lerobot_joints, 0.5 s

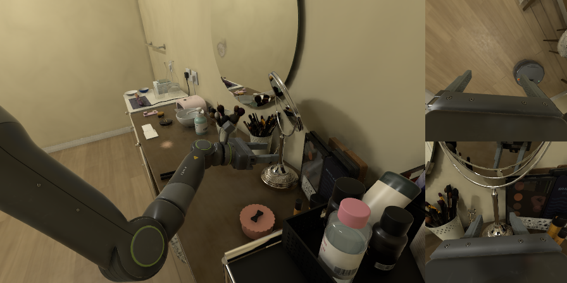R joints 5 35 89 -39 -58 -102, 540 -609 122, 55 -81 -20, -83 -56 0, 61. L joints -45 143 42 -22 90 143, 471 641 465, 0 0 -100, 0 -100 0, 110. Torso joints 706. Camera -22 -661 484, 80 33 -49, 33 -94 -9
{"right_j1.pos": 5.3, "right_j2.pos": 34.5, "right_j3.pos": 88.8, "right_j4.pos": -39.2, "right_j5.pos": -58.3, "right_j6.pos": -102.3, "right_grip.pos": 55, "left_j1.pos": -45.0, "left_j2.pos": 143.3, "left_j3.pos": 42.0, "left_j4.pos": -22.1, "left_j5.pos": 90.3, "left_j6.pos": 143.5, "left_grip.pos": 100, "t1.pos": 705.7}

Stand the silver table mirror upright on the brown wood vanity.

{"right_j1.pos": 6.3, "right_j2.pos": 35.4, "right_j3.pos": 86.9, "right_j4.pos": -38.2, "right_j5.pos": -57.3, "right_j6.pos": -102.3, "right_grip.pos": 55, "left_j1.pos": -45.1, "left_j2.pos": 143.4, "left_j3.pos": 41.9, "left_j4.pos": -22.0, "left_j5.pos": 90.3, "left_j6.pos": 143.5, "left_grip.pos": 100, "t1.pos": 705.8}
